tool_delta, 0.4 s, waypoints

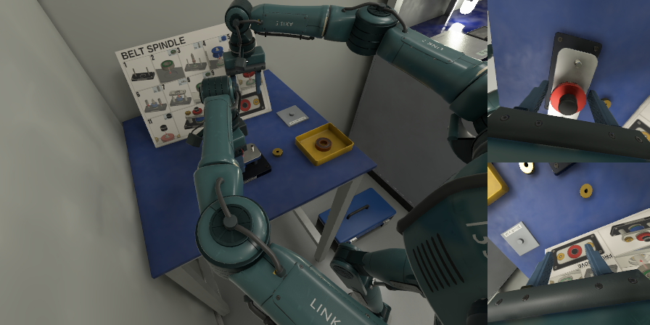R -38 421 634, -2 100 0, -99 -2 -17, 58. L -82 480 413, 1 100 0, -43 0 90, 73. Base. Camera 545, -9 77 64, 99 11 0

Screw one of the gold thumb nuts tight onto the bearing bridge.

R500500500500500500488 L500499495500500500501 B500500500
